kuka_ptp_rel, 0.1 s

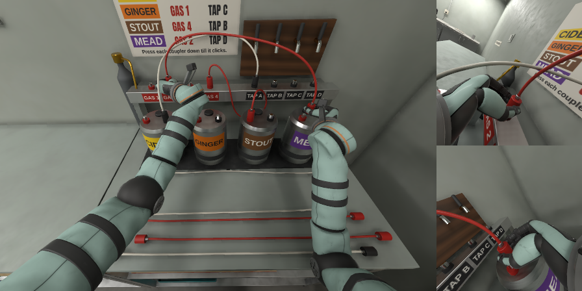R joints 42 10 10 113 1 -79 124, 668 -317 245, 94 26 -23, 26 -97 -3, 16, tips 13 22 104, 18 51 106, 4 52 104. L joints 77 1 1 56 -38 -83 167, 803 164 283, 98 7 -18, 7 -100 -2, 16, tips 13 -26 104, 14 -55 105, 3 -54 104. Torso joints 175. Base. Head 0 32. Camera 215 -20 533, 70 1 -71, 0 -100 -1

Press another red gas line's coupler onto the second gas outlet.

R: GRIP(1.4)
L: PTP_REL {A1 0.03, A2 0.01, A3 -0.04, A4 -0.22, A5 -0.08, A6 0.10, A7 0.19}
L: GRIP(1.0)
L: SET_index({index_x 0.0, index_y 1.0, index_z -0.2})
